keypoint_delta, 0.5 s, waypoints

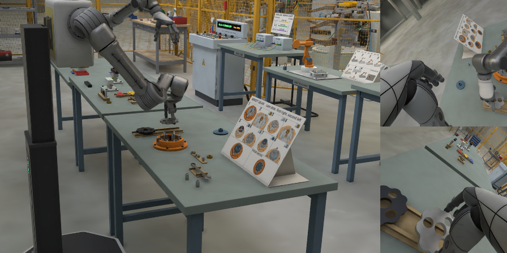R -96 672 2436, 0 100 0, -35 0 94, 63, tips 10 -4 134, 17 103 136, 7 48 68, -11 46 61. L -129 277 2575, 0 100 0, -89 0 46, 104, tips 9 10 133, 25 -112 135, 6 -113 135, -11 -113 131. Base. Camera 743, 0 28 96, 100 -2 0

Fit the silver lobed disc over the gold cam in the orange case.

R502470432520500532472500460t502537500i501462499m500500500r499501500 L500500499500499499500499500 B500500500
